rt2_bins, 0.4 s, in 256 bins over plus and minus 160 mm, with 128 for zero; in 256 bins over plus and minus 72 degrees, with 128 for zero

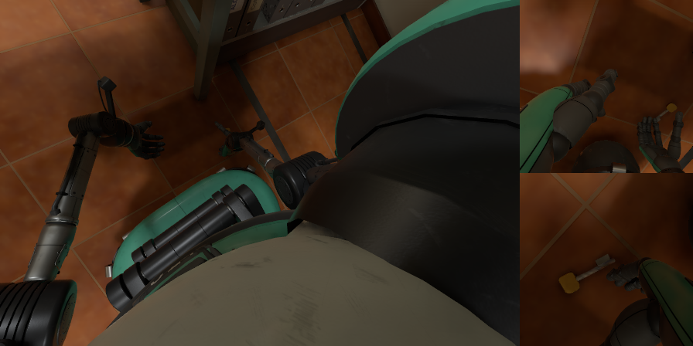R 329 -278 69, 71 2 -71, -71 0 -71, 96, tips 15 -12 123, 21 106 124, 4 107 125, -12 107 121, -29 104 102. L 386 -91 253, -49 -76 -42, -23 -36 91, 0, tips 65 -96 79, 23 -80 105, 5 -84 111, -13 -79 106, -32 -69 91. Base. Head -40 62. Camera 246 -42 948, -14 -30 -94, -55 -77 33

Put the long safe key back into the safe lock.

0 125 126 121 130 129 120 0 128 128 128 128 128 128 128 128 128 128 128 128 128 128 128 128 128 128 128 128 128 255 128 128 128 128 128 128 128 128 128 128 128 128 128 128 128 128 128 128 128 128
